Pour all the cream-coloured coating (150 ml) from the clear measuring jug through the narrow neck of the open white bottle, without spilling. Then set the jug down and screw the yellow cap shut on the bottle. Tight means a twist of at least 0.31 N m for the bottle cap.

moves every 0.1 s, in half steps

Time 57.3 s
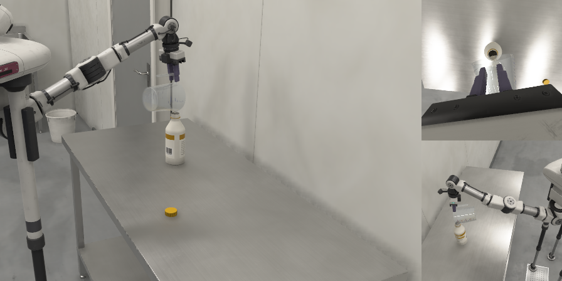C521 R465634772510599509572500430022e389613724

hold
hold
hold
hold
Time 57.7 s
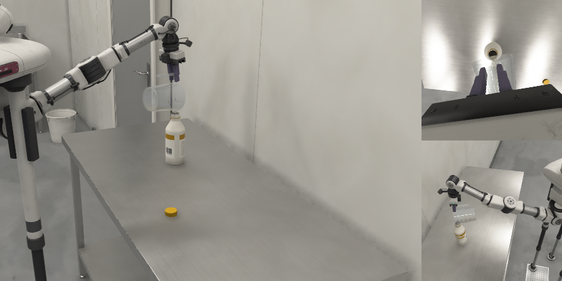C521 R465634772510599509572500430022e389613724

hold
hold
hold
hold
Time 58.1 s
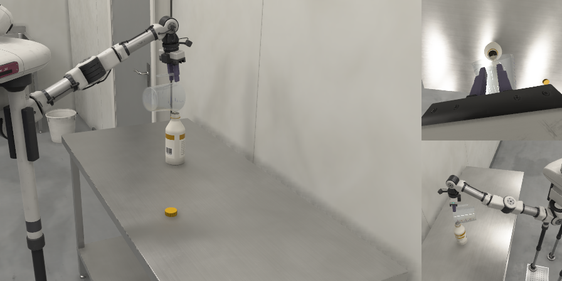C521 R465634772510599509572500430022e389613724

hold
hold
hold
hold
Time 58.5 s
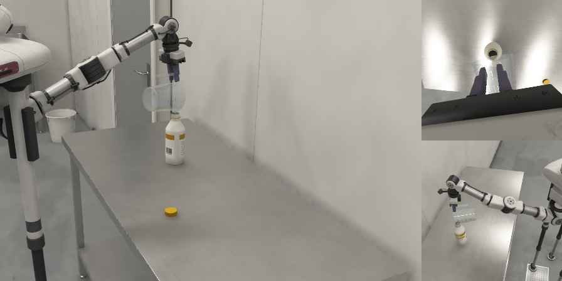C521 R465634772510599509572500430022e389613724

hold
hold
hold
hold
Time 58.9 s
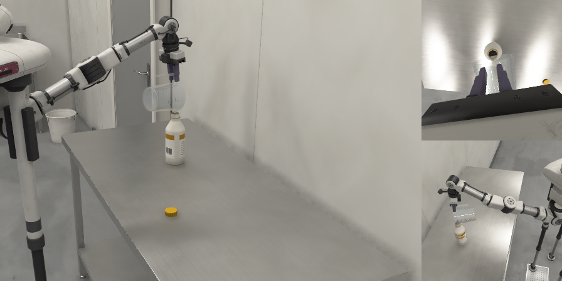C521 R465634772510599509572500430022e389613724

hold
hold
hold
hold
